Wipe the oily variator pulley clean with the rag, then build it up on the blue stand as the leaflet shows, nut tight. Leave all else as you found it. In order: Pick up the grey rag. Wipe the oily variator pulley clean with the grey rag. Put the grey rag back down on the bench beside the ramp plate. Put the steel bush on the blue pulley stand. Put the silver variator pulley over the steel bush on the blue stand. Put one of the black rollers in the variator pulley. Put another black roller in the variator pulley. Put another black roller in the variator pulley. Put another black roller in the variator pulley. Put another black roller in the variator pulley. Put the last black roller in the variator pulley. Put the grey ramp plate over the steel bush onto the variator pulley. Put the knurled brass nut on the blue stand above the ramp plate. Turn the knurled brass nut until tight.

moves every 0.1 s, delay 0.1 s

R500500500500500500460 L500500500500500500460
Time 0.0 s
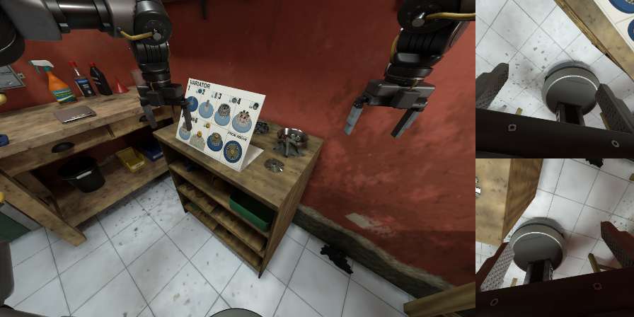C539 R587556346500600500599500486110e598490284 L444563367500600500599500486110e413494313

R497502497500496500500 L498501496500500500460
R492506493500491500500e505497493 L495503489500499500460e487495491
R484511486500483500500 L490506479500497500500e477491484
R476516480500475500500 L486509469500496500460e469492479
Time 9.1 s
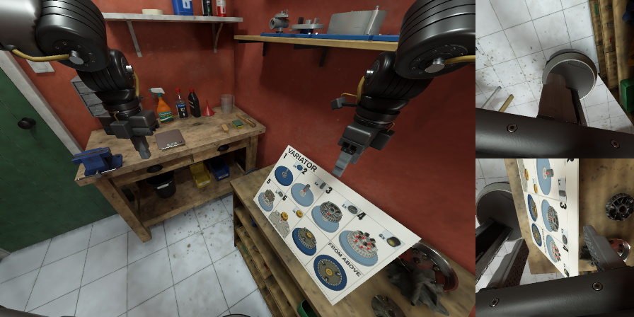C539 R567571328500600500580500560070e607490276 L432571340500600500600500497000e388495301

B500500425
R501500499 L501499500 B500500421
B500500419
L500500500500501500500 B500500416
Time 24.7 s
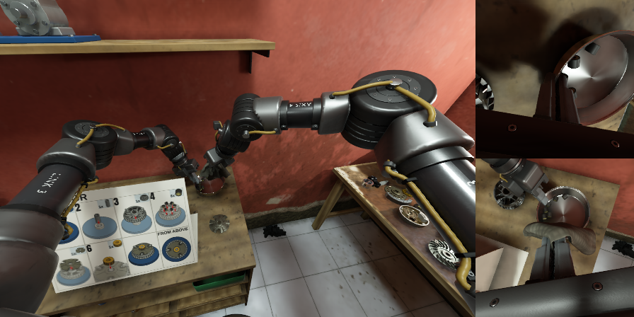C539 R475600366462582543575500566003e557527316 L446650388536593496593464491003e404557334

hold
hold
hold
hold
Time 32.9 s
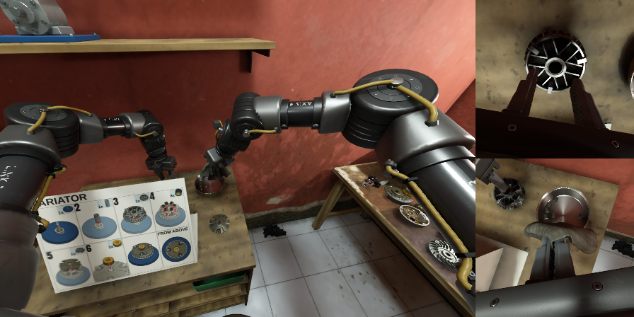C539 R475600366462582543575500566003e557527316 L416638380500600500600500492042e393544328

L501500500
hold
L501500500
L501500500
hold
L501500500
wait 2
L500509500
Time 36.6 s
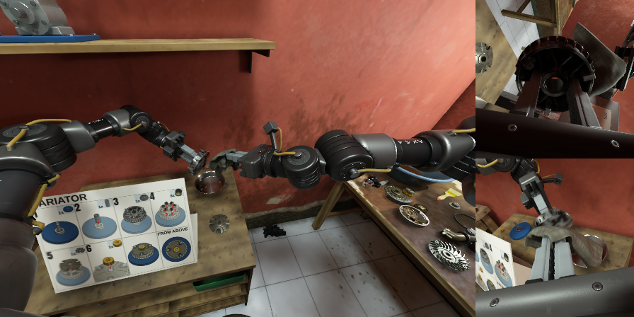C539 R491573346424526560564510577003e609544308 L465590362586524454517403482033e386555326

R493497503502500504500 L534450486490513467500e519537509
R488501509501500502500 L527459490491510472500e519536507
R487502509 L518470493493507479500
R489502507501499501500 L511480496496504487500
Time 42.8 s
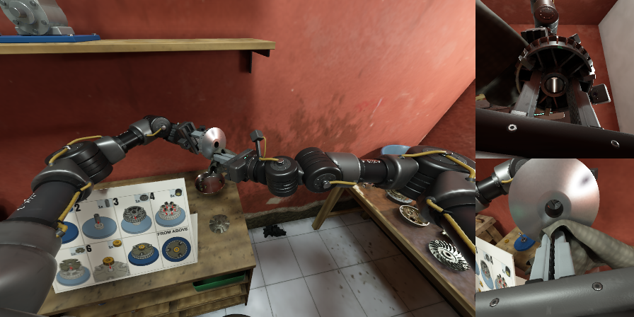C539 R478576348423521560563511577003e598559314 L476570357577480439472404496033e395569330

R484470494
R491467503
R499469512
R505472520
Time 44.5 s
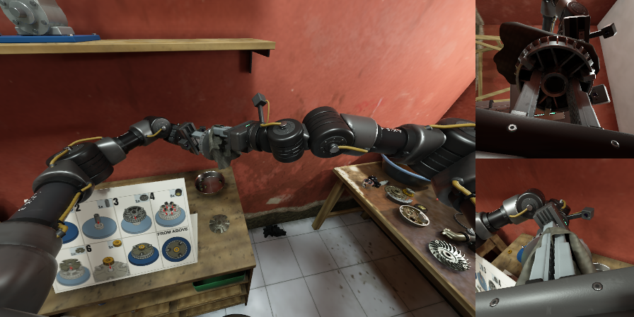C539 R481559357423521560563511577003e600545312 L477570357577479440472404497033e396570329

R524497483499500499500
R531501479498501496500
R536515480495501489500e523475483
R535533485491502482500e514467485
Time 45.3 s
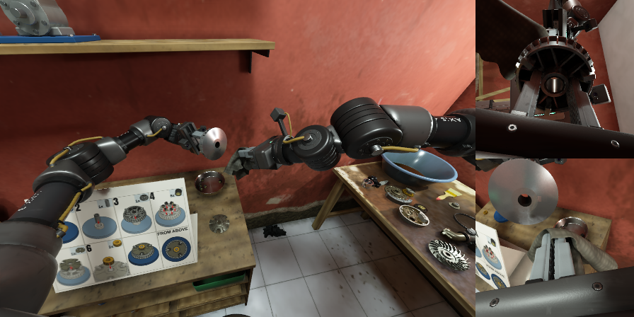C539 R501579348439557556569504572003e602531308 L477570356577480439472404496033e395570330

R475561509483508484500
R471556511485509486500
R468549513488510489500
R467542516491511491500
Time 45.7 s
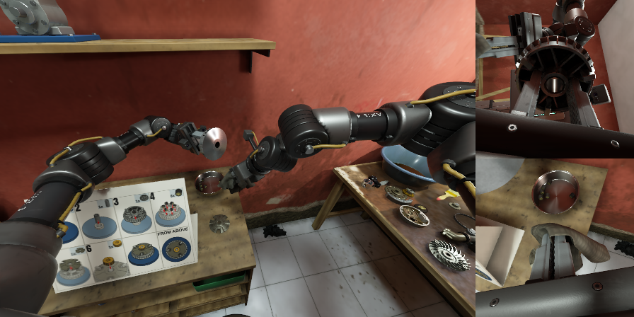C539 R492603351460579545577503563003e576533317 L477570356577480439472404496033e396570329

R471533515494510493500
R478523511496508495500
R487514507498505497500
R493507504
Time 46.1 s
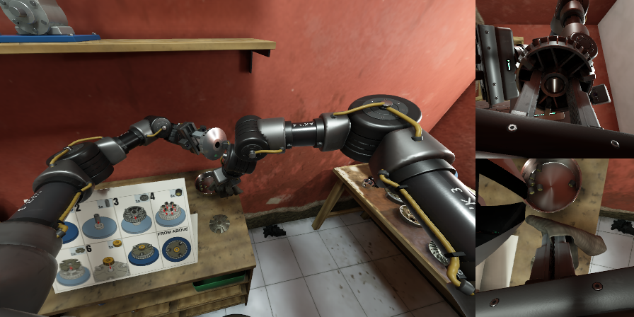C539 R481615357473586542585501553003e558539319 L477570356577479439472404496033e396570329

R498502502500501499500
R499500500
hold
hold
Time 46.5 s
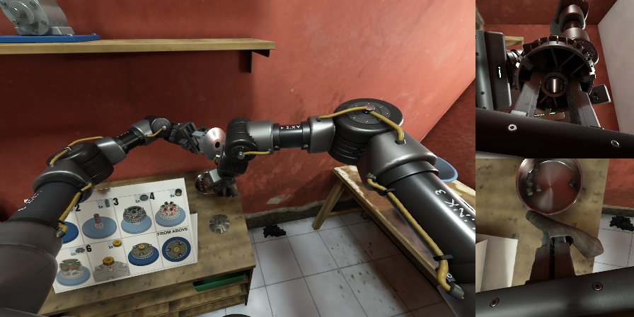C539 R480617358474587542586500552003e555539319 L477570356577480439472404496033e396570329

hold
hold
hold
hold
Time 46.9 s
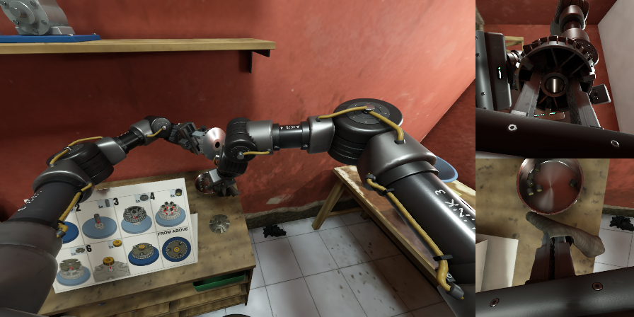C539 R480617358474587543586500552003e555539319 L477570356577480439472404496033e396570330

R501499499
Re500495499
hold
hold
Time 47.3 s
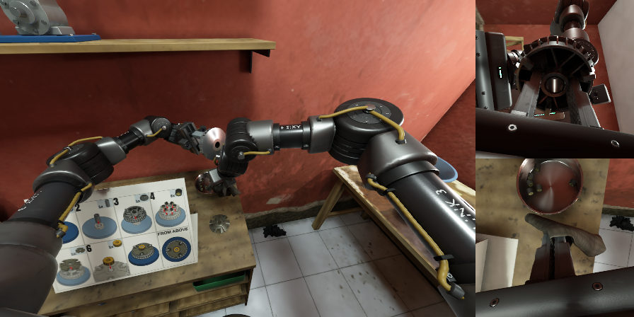C539 R480616358474587543586500552003e555538318 L477570356577480439472404496033e396570329

hold
hold
R500500500
hold
hold
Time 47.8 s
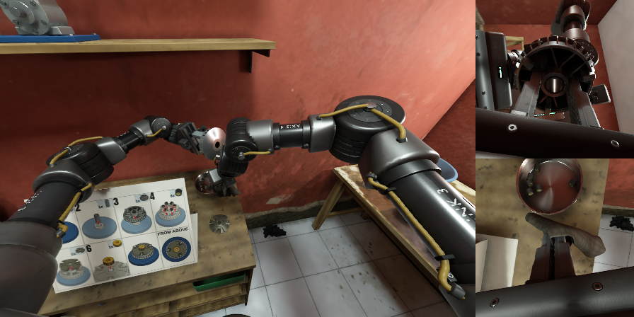C539 R480616358474587543586500552003e555538318 L477570356577480439472404496033e396570329

R500509499 L491499497
R499518498 L480499495
R498529497 L467499494501499500500
R497533497 L460499493503498500500
R498536498 L461501495511493501500
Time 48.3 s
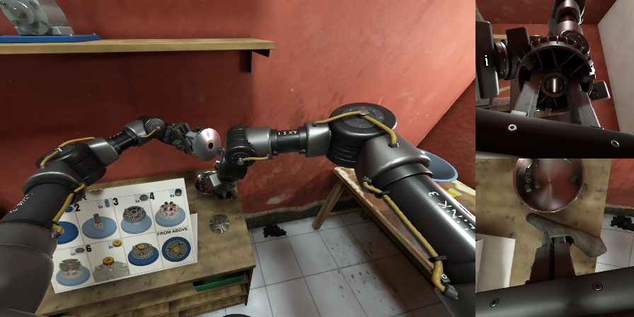C539 R479625357474587542586500552003e554545319 L468570355578480440472404495033e387568325

R498534500e494523502 L469503497521487502500
R498532503 L479503502531482503500
R497530505 L485506506538479503500
R497530506 L487514510542482503500
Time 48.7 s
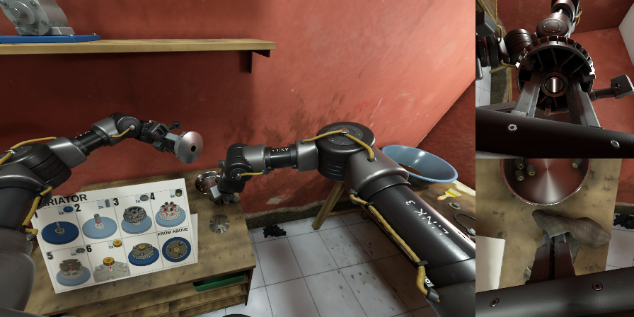C539 R478639358474587542586500552003e552555320 L457572354588500453479411460033e371562315

R497528507 L485523514545488504500
R498522505 L482533516546496505500
R499515504501500500540 L479540518547502507500
R500508502501500500540 L476547518546508509500
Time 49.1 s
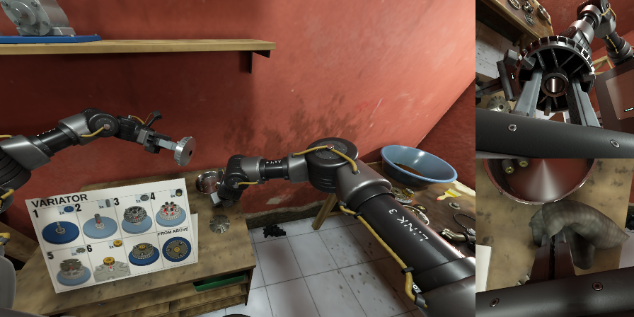C539 R477649360474587542586500552003e550562319 L450583360593528475491451413033e365554309

R500503500500500500540 L474550517546512510500
R500500500500500501540 L473551515544515511500
R500498499500500500528e501495501 L472551511543517513500
R501490498e501490501 L470547502541521515500e499483497
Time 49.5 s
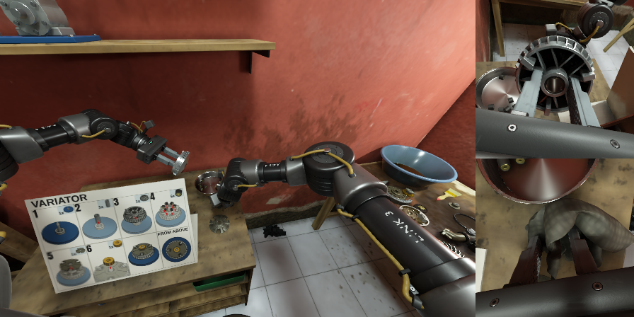C539 R477650361474587543586500552049e550563319 L440603367583553485477508403033e367547310

R502480496500500500500e503484501 L467543492538524517500e496485493
R504470493e508478502 L465536479533527520500e492488489
R507465492e510474501 L463532470528529524500e489497487
R513463494e517473501 L462527474524532526500e493499492
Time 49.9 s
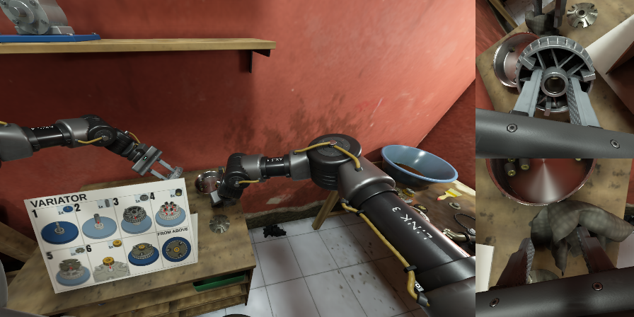C539 R478641359474587543586500552055e553554320 L426620362563577493441541430033e364542306

R522468498501500501500e526476501 L460525485520535527500e503495502
R535481504502499502500 L459525504516537527500e516496516
R549494510502498503500 L459524522513536527500e524502525
R559503512 L464523531510533524500
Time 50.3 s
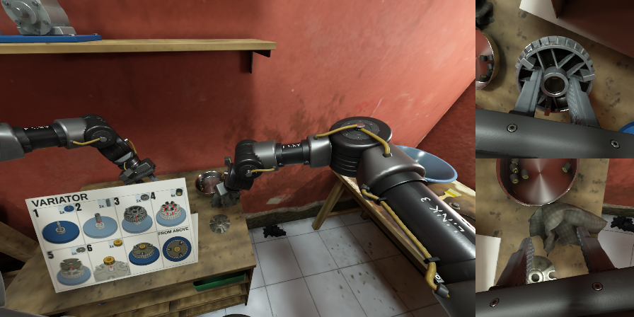C539 R488631359472585544585500552055e568548321 L410630359527596495406526478033e369542311

R562505511 L471522531507527520500
R563503508499500499500e556500489 L479524523505519514500e521511519
R565501506498501498500e553496486 L486527514504511508500e512520512
R562500505e549496484 L494527506502505504500
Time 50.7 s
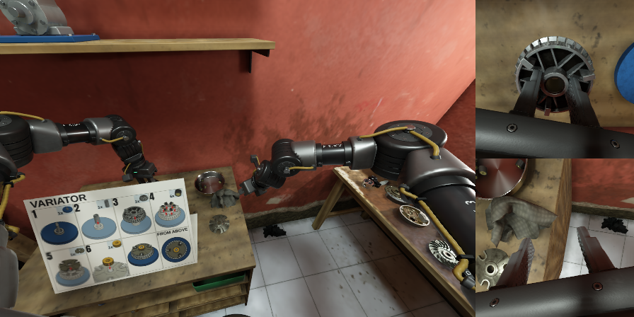C539 R513632363471585544585501553055e590548316 L398640370502600499401502513033e376546318

R558501505499501498500e544497483 L499524502
R548501505e533498486 L502517501
R538502504499501499500 L501512500501500500514
R522501502 L500506500501500500509
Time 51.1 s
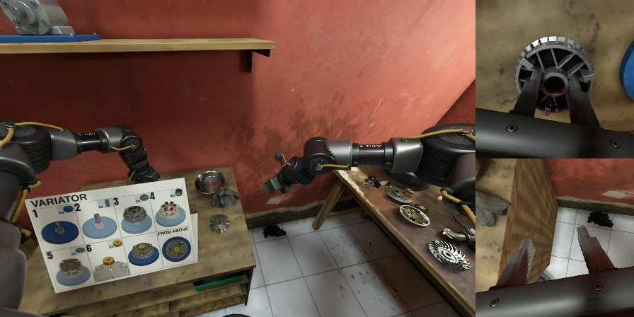C539 R534633365474586543585500552055e605548310 L397649371499600500401500516033e378551320

R511500501
R504500501
L500499499
L500490499
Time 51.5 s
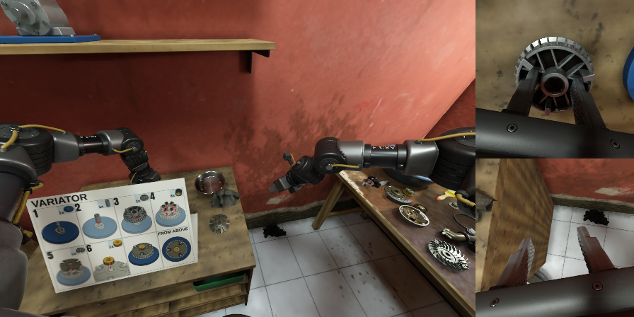C539 R539633366474587543586500552055e607548309 L398650371500600501401500516042e378551320

L499480498499500500509
L496470492496500500500
L491465484492500501500
L488465478489500502500
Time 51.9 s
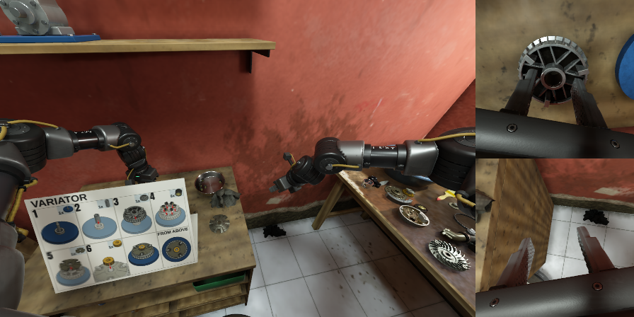C539 R539633366474587543586500552055e607548309 L396642369500600497401500516051e376545319

L487468476488500502500
L489475481490500502500
L492483487493500501500e505486501
L496492493
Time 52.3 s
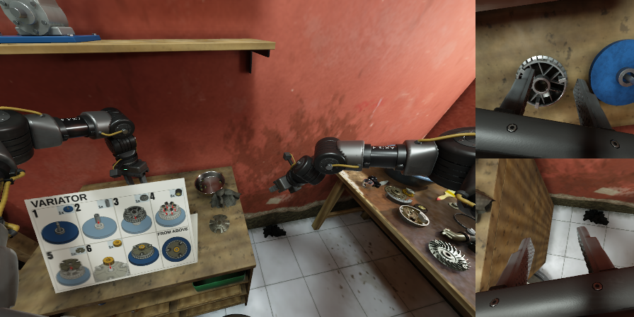C539 R539633366474587543586500552055e607548309 L392630361497599484401500516051e377539318

L499497498498500500500
hold
hold
hold
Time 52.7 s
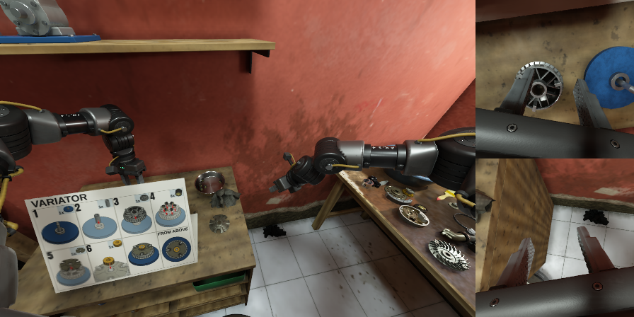C539 R539633366474587543586500552055e607548309 L391629360497598481401500515051e378538318

hold
L493500496502496498485
L485500491504491495500
L473500485507484491500
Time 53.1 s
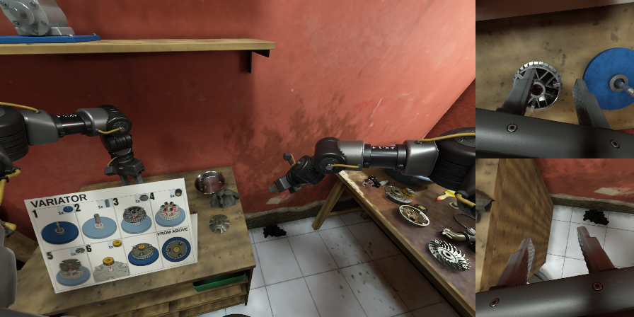C539 R539633366474587543586500552055e607548309 L388629358501599484401502510036e372539314

L463499481509479487500
L454498478512474484500
L450497481514471483500
L448496485514469483500
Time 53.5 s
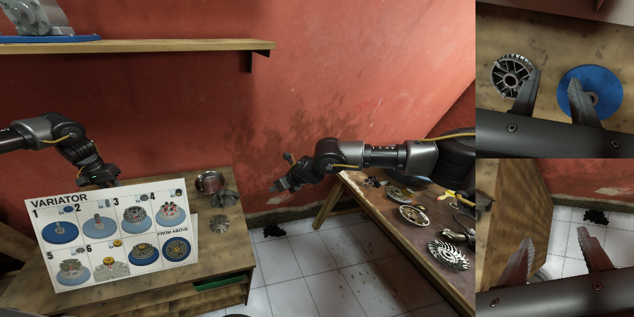C539 R539633366474587543586500552055e607548309 L372629351523597503405523479036e351546290

L448495490513469484500
L449501485507468487500
L450509476497467490500
L455520465485470493500
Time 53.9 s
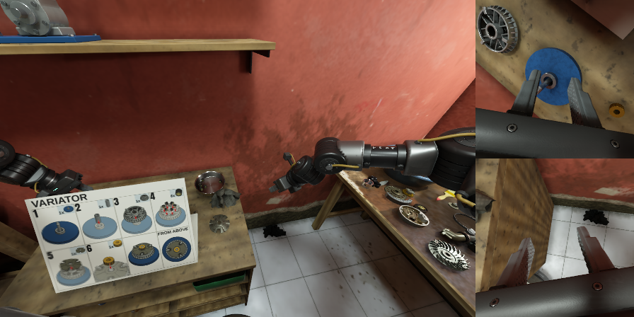C539 R539633366474587543586500552055e607548309 L349630343534591525433542439036e342555268

L463526458476475496500
L471530454470479498500
L476529454469483498500
R500500500 L482523462473487498500e516497543
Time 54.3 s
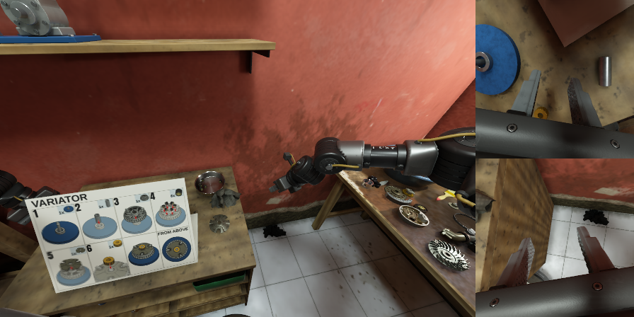C539 R539633366474587543586500552055e607548309 L338640327534594502453519414036e344555275

L486517471479490499500
L491509483487494500500
L496505489493497500500
L499502496497499500500
